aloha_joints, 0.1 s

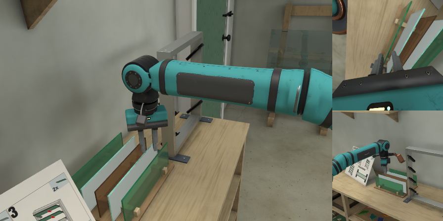R joints 13 1 89 0 90 53, 655 -140 191, 0 0 -100, 92 40 0, 24. Camera 440 485 638, 22 -87 -45, -97 -22 -4
[0.232, 0.024, 1.549, 0.001, 1.568, 0.929, 0.22]

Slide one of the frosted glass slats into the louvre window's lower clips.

[0.229, 0.062, 1.506, 0.002, 1.574, 1.123, 0.22]
